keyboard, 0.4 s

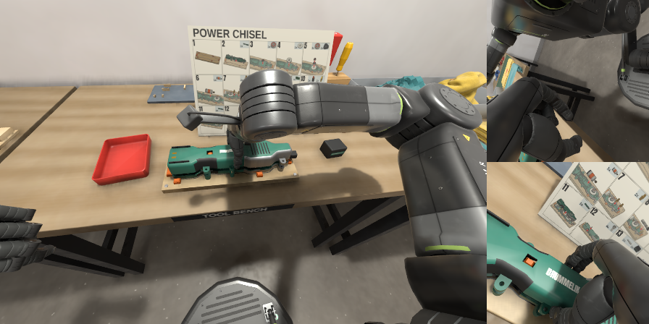R -7 312 288, -6 100 -2, -16 1 99, 48, tips 15 15 124, 23 79 125, 7 78 125, -11 43 56, -22 42 51. L -289 269 61, 15 94 30, -93 3 36, 14, tips 15 -27 124, 16 -67 126, 6 -44 75, -10 -40 66, -21 -39 60. Base. Head -13 39. Camera 376, 3 77 64, 100 -4 0

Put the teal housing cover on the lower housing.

R> d1 f2 s1 e1 x15
